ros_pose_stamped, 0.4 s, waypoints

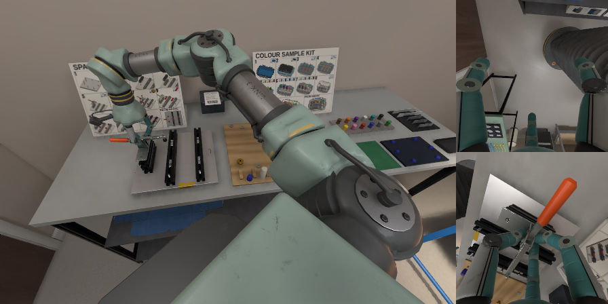R 604 -119 124, -4 6 -100, 82 -56 -7, 9, tips 0 -18 147, 7 7 143, -6 7 143. L 307 334 323, 0 0 -100, 0 -100 0, 142, tips 0 82 147, 71 -41 147, -71 -41 147. Base. Head -43 49. Camera 84 -52 552, 48 -45 -75, -68 -74 0
right_pose: {position: {x: 0.6039, y: -0.1192, z: 0.1236}, orientation: {x: -0.884, y: -0.466, z: 0.004, w: 0.037}}
right_gripper: {position: 0.0090}
right_thumb: {thumb_x: 0.0000, thumb_y: -0.0182, thumb_z: 0.1470}
right_index: {index_x: 0.0069, index_y: 0.0072, index_z: 0.1426}
right_middle: {middle_x: -0.0058, middle_y: 0.0073, middle_z: 0.1425}
left_pose: {position: {x: 0.3072, y: 0.3337, z: 0.3230}, orientation: {x: 1.000, y: 0.001, z: 0.000, w: 0.001}}
left_gripper: {position: 0.1421}
left_thumb: {thumb_x: 0.0000, thumb_y: 0.0820, thumb_z: 0.1466}
left_index: {index_x: 0.0711, index_y: -0.0410, index_z: 0.1465}
left_middle: {middle_x: -0.0711, middle_y: -0.0410, middle_z: 0.1465}
base: {forward: 0.0000, left: 0.0000, turn_left: 0.000}
head: {pan: -0.744, tilt: 0.851}

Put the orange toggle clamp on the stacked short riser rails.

right_pose: {position: {x: 0.6036, y: -0.1194, z: 0.1167}, orientation: {x: -0.882, y: -0.470, z: 0.006, w: 0.032}}
right_gripper: {position: 0.0000}
right_thumb: {thumb_x: 0.0000, thumb_y: -0.0008, thumb_z: 0.1382}
right_index: {index_x: 0.0009, index_y: -0.0034, index_z: 0.1366}
right_middle: {middle_x: -0.0019, middle_y: -0.0047, middle_z: 0.1375}
base: {forward: 0.0000, left: 0.0002, turn_left: 0.001}
head: {pan: -0.736, tilt: 0.851}
